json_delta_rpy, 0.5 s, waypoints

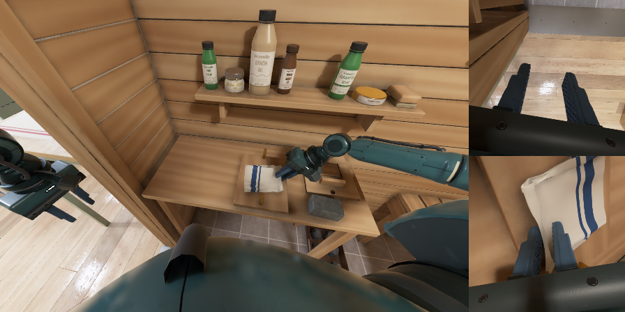R 420 -255 45, 21 53 -82, 30 76 57, 15. L 373 327 130, 0 0 -100, -84 54 0, 39. Base. Head -12 46. Camera 108 -17 515, 68 -15 -72, -21 -98 0

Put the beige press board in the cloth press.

{"right": {"position": {"x": -3.5, "y": -10.2, "z": 15.4}, "rotation": {"roll": 0.1, "pitch": 0.0, "yaw": 0.0}, "grip": 0.25}, "base": {"forward": -0.1, "left": 0.0, "turn_left": 0.0}}
